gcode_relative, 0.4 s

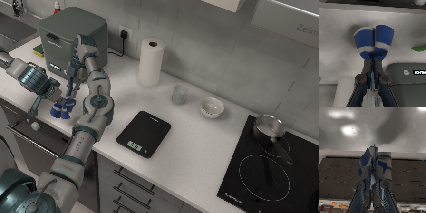R 491 85 137, -45 4 -89, 3 -100 -6, 7. L 433 87 145, 48 7 -88, -4 100 6, 4. Base. Camera -93 -518 931, 66 24 -71, 46 -88 14

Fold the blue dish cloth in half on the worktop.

T1 G91 G1 X-1.1 Y-2.2 Z0.9 A-0.6 B0.4 C-0.2 S7.2
T2 G91 G1 X-1.0 Y-2.2 Z1.1 A-0.3 B-0.7 C0.0 S6.3
